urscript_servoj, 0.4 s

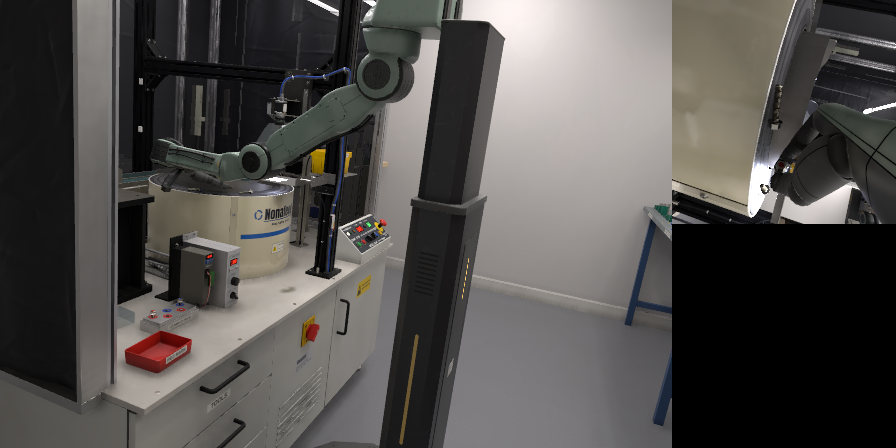R joints -1 48 45 -72 -95 18, 705 -217 331, -60 -67 -44, 72 -69 6, 0, tips 19 43 148, 22 65 150, 8 53 85, -13 48 75. Torso joints 675. Base. Camera -388 1190 638, 41 -88 -23, -89 -44 10
servoj([-0.0229, 0.8323, 0.7835, -1.2544, -1.6542, 0.3113])
rq_move(255)
set_thumb([0.019, 0.043, 0.148])
set_index([0.022, 0.065, 0.150])
set_middle([0.008, 0.053, 0.085])
set_ring([-0.013, 0.048, 0.075])
set_torso([0.675])
set_base([0.000, 0.000, 0.0000])

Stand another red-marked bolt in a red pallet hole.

servoj([-0.0240, 0.8306, 0.8528, -1.2617, -1.6776, 0.2467])
set_thumb([0.020, 0.047, 0.147])
set_index([0.023, 0.061, 0.149])
set_middle([0.008, 0.053, 0.081])
set_ring([-0.013, 0.049, 0.071])
set_base([0.000, 0.000, -0.0007])
